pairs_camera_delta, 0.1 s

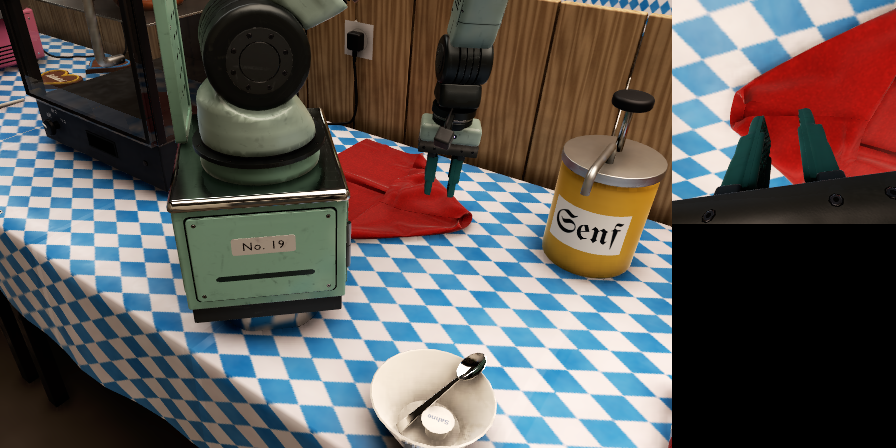R 179 -65 995, -6 82 57, -99 -13 8, 28. Camera 573, 0 -83 -55

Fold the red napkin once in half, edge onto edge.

position x=-7 y=-1 z=+10 rotation rx=+0.3 ry=-7.5 rz=-5.6
